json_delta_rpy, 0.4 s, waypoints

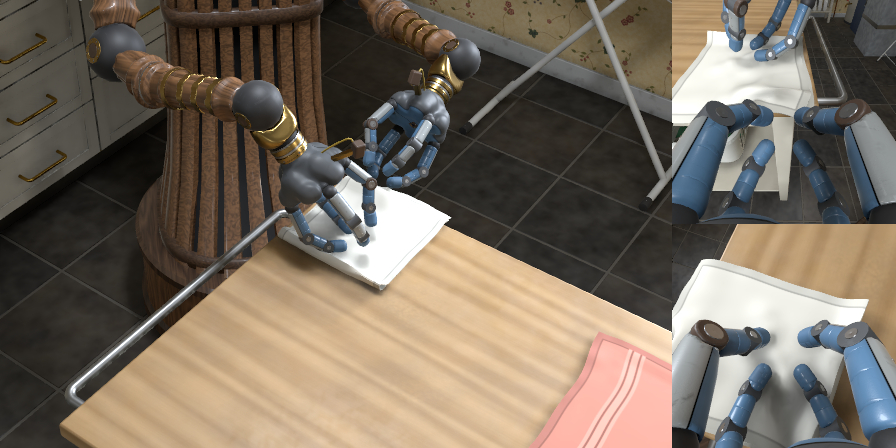R 772 105 888, 25 53 -81, 40 -82 -42, 45, tips 0 -35 179, 35 0 179, 0 30 177, -32 -3 177. L 584 195 867, 66 -65 -38, -31 -69 66, 40, tips 0 30 179, 30 0 179, 0 -30 179, -30 0 179. Camera 2173 -188 2167, -74 14 -66, 16 99 2

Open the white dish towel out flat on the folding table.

{"right": {"position": {"x": 12.4, "y": -4.7, "z": -4.1}, "rotation": {"roll": 0.2, "pitch": 0.1, "yaw": -0.2}, "grip": 0.28, "index": {"index_x": 0.1, "index_y": 0.0, "index_z": 0.0}, "middle": {"middle_x": -2.1, "middle_y": 10.6, "middle_z": 4.1}, "ring": {"ring_x": -7.2, "ring_y": 6.5, "ring_z": 3.4}}, "left": {"position": {"x": 0.4, "y": -0.3, "z": 0.0}, "rotation": {"roll": 0.1, "pitch": -0.1, "yaw": -0.5}, "thumb": {"thumb_x": 0.0, "thumb_y": 0.3, "thumb_z": 0.3}, "index": {"index_x": -0.1, "index_y": -0.1, "index_z": 0.3}, "middle": {"middle_x": 0.0, "middle_y": -0.4, "middle_z": 0.1}, "ring": {"ring_x": 0.0, "ring_y": 0.0, "ring_z": 0.3}}}
